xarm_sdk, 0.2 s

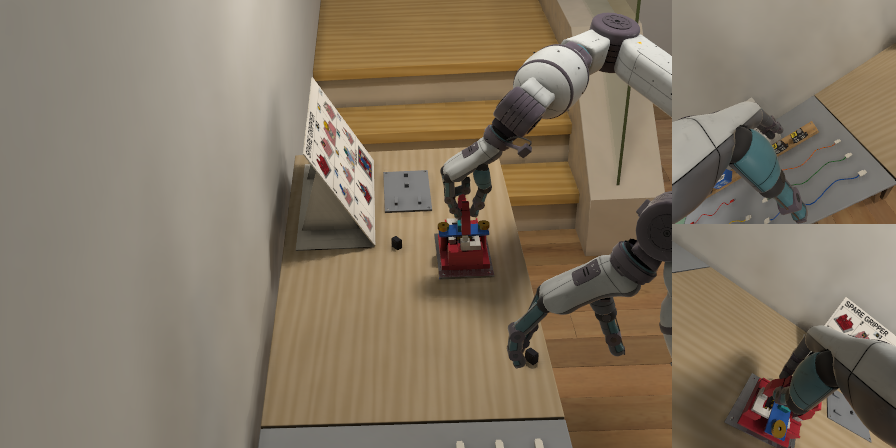R 694 -262 155, -1 0 -100, 100 -1 -1, 4, tips 23 40 153, 24 73 155, 8 55 79. L 614 432 350, 0 0 -100, -100 0 0, 119, tips 21 14 152, 30 -130 154, 6 -130 154. Base. Camera 872 1468 1257, 5 -84 -54, -100 -2 -7
right.set_servo_cartesian([693.8, -262.3, 155.2, -179.4, 0.3, 89.6])
right.set_gripper_position(31)
right.move_thumb(23.3, 39.6, 152.8)
right.move_index(23.9, 73.3, 154.8)
right.move_middle(8.5, 55.4, 78.9)
left.set_servo_cartesian([613.8, 432.0, 349.6, 180.0, 0.0, -90.0])
left.set_gripper_position(850)
left.move_thumb(21.4, 13.5, 151.9)
left.move_index(29.9, -129.6, 153.6)
left.move_middle(5.8, -130.1, 154.5)
base.move(0.0, 0.0, 0.0)

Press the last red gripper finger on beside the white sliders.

right.set_servo_cartesian([694.4, -263.8, 151.1, -179.8, 0.5, 91.1])
right.set_gripper_position(0)
right.move_thumb(26.3, 61.8, 145.6)
right.move_index(28.1, 51.8, 145.9)
right.move_middle(8.4, 54.7, 79.6)
